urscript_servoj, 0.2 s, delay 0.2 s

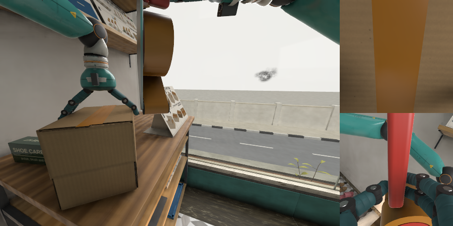R joints 56 55 -14 112 125 -58 33, 408 -53 430, -1 99 -16, 92 7 39, 15, tips 0 -17 145, 12 16 146, -12 15 146. L joints 110 35 -102 58 -64 77 -46, 588 111 179, 0 0 -100, 8 -100 0, 126, tips 0 99 128, 12 -101 129, -12 -101 129. Torso joints 480. Base. Head -12 14. Camera 199 -19 284, 95 -20 -24, -21 -98 0
servoj([0.9811, 0.9570, -0.2414, 1.9595, 2.1893, -1.0135, 0.5787]) # right
rq_move(224) # right
set_thumb([0.000, -0.017, 0.145]) # right
set_index([0.012, 0.016, 0.146]) # right
set_middle([-0.012, 0.015, 0.146]) # right
servoj([1.9132, 0.6178, -1.7870, 1.0142, -1.1101, 1.3476, -0.8011]) # left
rq_move(0) # left
set_thumb([0.000, 0.099, 0.128]) # left
set_index([0.012, -0.101, 0.129]) # left
set_middle([-0.012, -0.101, 0.129]) # left
set_torso([0.480])
set_base([0.000, 0.000, 0.0000])
set_head([-0.2086, 0.2459])

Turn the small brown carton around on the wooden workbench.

servoj([0.9804, 0.9573, -0.2395, 1.9611, 2.1891, -1.0121, 0.5751]) # right
rq_move(254) # right
set_thumb([0.000, 0.008, 0.132]) # right
set_index([0.012, -0.007, 0.135]) # right
set_middle([-0.012, -0.004, 0.138]) # right
servoj([1.9603, 0.6326, -1.7655, 1.0024, -1.0929, 1.4103, -0.8097]) # left
set_thumb([0.000, 0.102, 0.126]) # left
set_index([0.012, -0.102, 0.128]) # left
set_middle([-0.012, -0.102, 0.129]) # left
